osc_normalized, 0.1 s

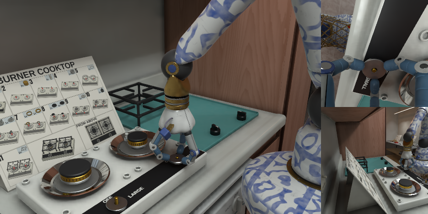R 368 174 62, 0 -1 -100, 99 -17 0, 39, tips 0 -28 133, 23 14 133, -23 14 133. Base. Camera -45 715 472, 61 -71 -36, -76 -65 -2

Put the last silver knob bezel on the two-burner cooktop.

[-0.002, 0.002, -0.030, 0.000, 0.000, 0.000, 0.66, 0.000, 0.000, 0.000, 0.000, 0.000, 0.000, 0.000, 0.000, 0.000, 0.000, 0.000, 0.000]
